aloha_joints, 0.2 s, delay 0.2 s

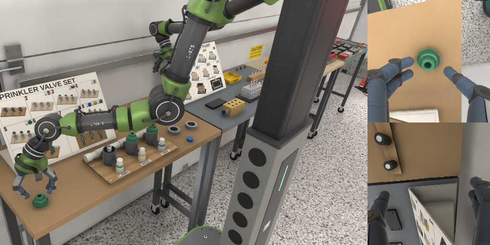R joints 0 49 27 0 -116 0, 643 -223 171, 0 0 -100, 100 0 0, 126, tips 0 -75 146, 12 74 147, -12 74 147. L joints 52 7 75 -19 -48 -148, 359 612 55, -1 -3 -100, 26 97 -4, 48, tips 0 33 145, 12 -32 147, -12 -32 147. Torso joints 840. Camera -433 893 792, 55 -67 -50, -73 -67 11
[0.903, 0.129, 1.308, -0.330, -0.840, -2.589, 0.38, 0.000, 0.033, 0.145, 0.012, -0.032, 0.147, -0.012, -0.032, 0.147, 0.005, 0.857, 0.470, -0.003, -2.025, -0.005, 1.00, 0.000, -0.075, 0.146, 0.012, 0.074, 0.147, -0.012, 0.074, 0.147, 0.840]

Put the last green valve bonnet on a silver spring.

[0.906, 0.150, 1.210, -0.353, -0.766, -2.556, 0.38, 0.000, 0.033, 0.145, 0.012, -0.032, 0.147, -0.012, -0.033, 0.147, 0.005, 0.857, 0.470, -0.003, -2.025, -0.005, 1.00, 0.000, -0.075, 0.146, 0.012, 0.074, 0.147, -0.012, 0.074, 0.147, 0.840]
